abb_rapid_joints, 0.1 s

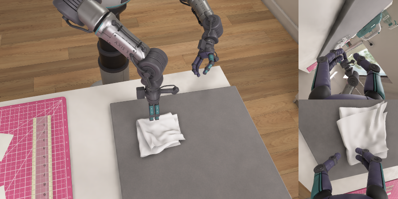R joints 131 36 16 78 -50 -54 61, 407 -333 902, 11 -11 -99, 64 -75 16, 27, tips 0 -20 96, 8 18 97, -8 19 97. L joints 73 1 103 47 132 34 -24, 466 -133 921, 23 -93 -29, 74 -3 67, 18, tips 0 15 96, 8 -14 97, -8 -14 97. Torso joints 274. Camera 583 -679 1510, -28 51 -82, 85 52 3
T_ROB_R: MoveAbsJ [130.8,35.6,15.6,78.2,-50.2,-54.2,60.7], vmax, fine, tool0;
T_ROB_R: g_MoveTo 26.7;
T_ROB_R: Set_thumb [0.0,-19.6,96.0];
T_ROB_R: Set_index [7.6,18.3,97.0];
T_ROB_R: Set_middle [-7.6,18.5,96.9];
T_ROB_L: MoveAbsJ [72.8,0.9,103.4,46.5,131.7,34.4,-23.5], vmax, fine, tool0;
T_ROB_L: g_MoveTo 17.9;
T_ROB_L: Set_thumb [0.0,15.0,96.0];
T_ROB_L: Set_index [7.6,-14.2,97.0];
T_ROB_L: Set_middle [-7.6,-14.2,97.0];
Set_torso [274.1];

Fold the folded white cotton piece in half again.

T_ROB_R: MoveAbsJ [129.5,34.4,15.5,75.7,-49.0,-53.1,64.1], vmax, fine, tool0;
T_ROB_R: Set_thumb [0.0,-19.7,96.0];
T_ROB_R: Set_index [7.6,18.1,97.0];
T_ROB_R: Set_middle [-7.6,18.9,97.1];
T_ROB_L: Set_thumb [0.0,14.5,96.6];
T_ROB_L: Set_index [7.6,-13.9,97.1];
T_ROB_L: Set_middle [-7.6,-13.9,97.1];
